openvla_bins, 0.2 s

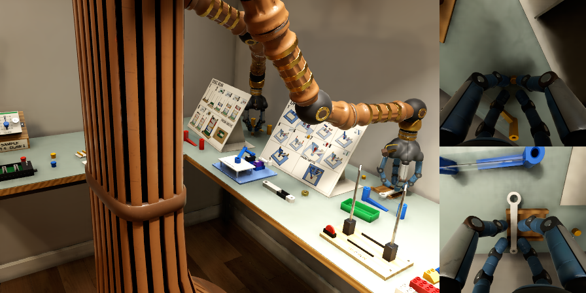R 656 138 1390, -4 93 36, 25 -34 91, 33, tips 0 -26 179, 27 0 179, 0 27 179, -26 0 179. L 179 -102 1986, -4 93 36, -77 20 -60, 24, tips 0 22 179, 22 0 179, 0 -22 179, -22 0 179. Base. Camera 652, 4 -93 -36

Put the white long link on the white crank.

128 129 128 128 128 129 43 128 128 128 128 128 128 128 128 128 128 128 128 128 128 128 128 128 128 32 128 128 128 128 128 128 128 128 128 128 128 128 128 128 128
